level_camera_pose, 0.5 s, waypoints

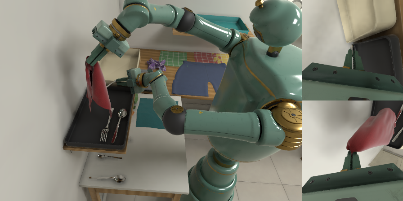R -174 373 585, -68 70 -22, 68 71 16, 3. L -120 621 799, -84 40 38, 22 88 -43, 6. Base. Camera 1028, 4 68 73, 100 -5 0
R457593396432570478568571516003 L470655450416540538522588457006 B500500500

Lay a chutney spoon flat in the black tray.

R459592396432570478568572516003 L472658448432562539549579462006
